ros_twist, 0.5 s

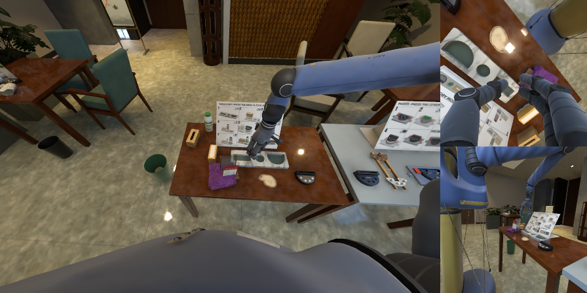R 563 -150 971, -9 7 -99, -68 72 12, 21, tips 0 -22 177, 15 21 178, -15 21 178. Base. Camera 131 -1 1587, 59 5 -80, 8 -100 0

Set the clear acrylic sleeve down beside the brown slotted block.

twist: {linear: {x: 0.001, y: 0.177, z: 0.000}, angular: {x: 0.04, y: 0.05, z: 1.27}}
gripper: {position: 0.021}
thumb: {thumb_x: 0.000, thumb_y: 0.000, thumb_z: 0.000}
index: {index_x: 0.000, index_y: 0.000, index_z: 0.000}
middle: {middle_x: 0.000, middle_y: 0.000, middle_z: 0.000}
cmd_vel: {linear: {x: 0.000, y: 0.000}, angular: {z: 0.000}}
